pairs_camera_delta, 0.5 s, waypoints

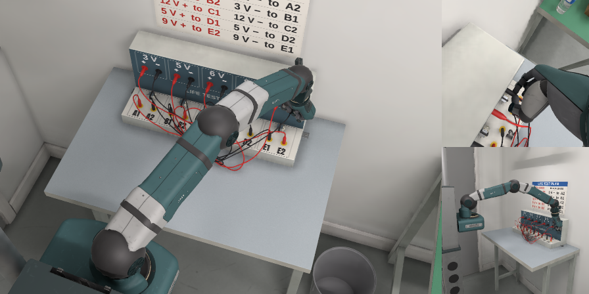R 209 -104 1718, -45 15 88, 79 52 32, 0, tips 15 36 105, 20 55 108, 6 43 67. Base. Camera 1517, 0 -55 -83

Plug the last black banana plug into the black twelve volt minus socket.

position x=-1 y=+4 z=-2 rotation rx=-0.2 ry=+0.0 rz=-0.4 grip=+12 thumb thumb_x=+3 thumb_y=-9 thumb_z=+1 index index_x=-3 index_y=+10 index_z=+0 middle middle_x=+0 middle_y=+0 middle_z=+7 | base forward=+1 left=+0 turn_left=+0.1
